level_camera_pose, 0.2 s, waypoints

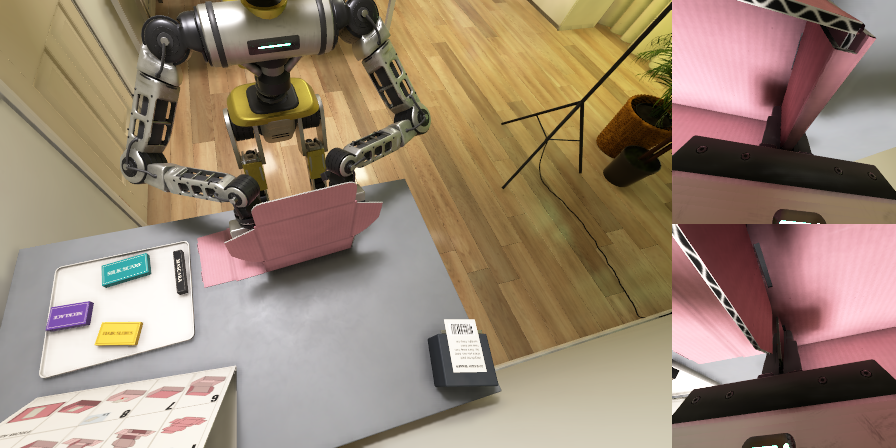R -153 778 326, 12 93 -36, 95 0 32, 2. L 75 772 416, 12 92 -37, 95 0 32, 10. Base. Camera 801, 6 87 48, 100 -6 0
R462694332512593464595500532002 L519693354512592463595500532010 B500500500

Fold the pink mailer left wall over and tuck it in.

R462695332512593466595500532000 L519697355512593465595500531008
